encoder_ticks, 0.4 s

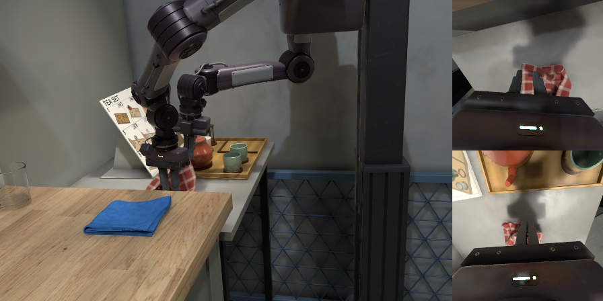R joints 2 9 -22 93 -41 -82 -20, 427 -95 104, 13 -2 -99, -99 9 -14, 2. L joints 61 17 -103 69 -59 -18 28, 444 75 59, 0 0 -100, 93 -37 0, 22. Torso joints 930. Base. Camera 111 1169 515, 15 -94 -30, -99 -14 -7
2068,2152,1792,3107,1577,1112,1820,2,2742,2245,871,2838,1372,1841,2372,22,930,0,0,2048

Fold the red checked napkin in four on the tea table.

2068,2153,1792,3107,1577,1112,1820,5,2703,2200,844,2742,1431,1856,2301,22,930,0,0,2048
